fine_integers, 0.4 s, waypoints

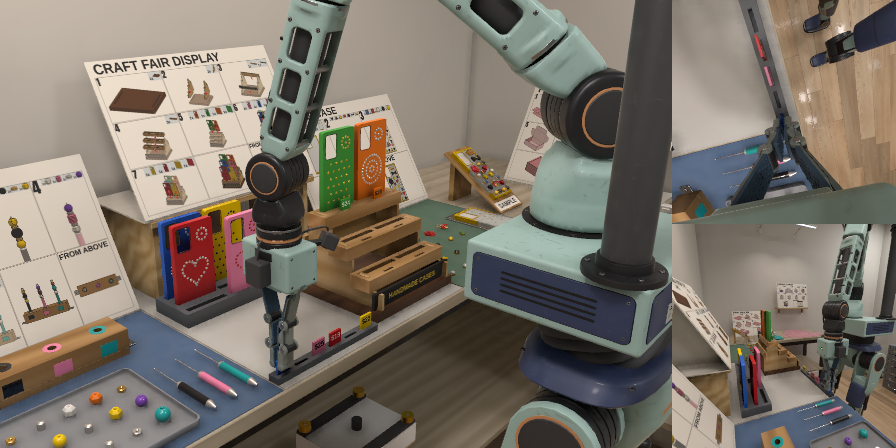R 351 247 41, 0 1 -100, -100 1 0, 3. Base. Camera -320 854 575, 64 -69 -34, -73 -68 0
35135,24659,4055,-22071,22254,20,339,0,0,0

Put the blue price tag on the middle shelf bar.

35138,24655,4554,-22062,22253,14,0,-5,-17,0
